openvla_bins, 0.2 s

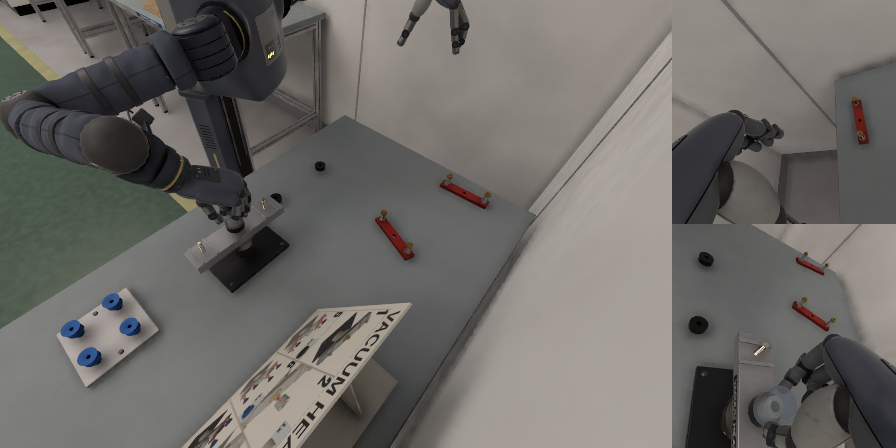R -197 -19 583, -3 62 79, 94 -25 23, 19, tips 14 22 124, 15 67 125, 7 45 63, -10 43 56, -22 41 51. L 201 -389 664, -3 62 79, -97 -20 12, 96, tips 15 12 123, 21 -106 124, 4 -106 125, -13 -107 122, -28 -104 102. Base. Camera 587, 3 -62 -78

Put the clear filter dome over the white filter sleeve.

128 129 130 128 128 128 10 128 128 128 128 128 128 128 128 128 128 128 128 128 128 128 128 128 128 128 128 128 255 128 128 128 128 128 128 128 128 128 128 128 128 128 128 128 128 128 128
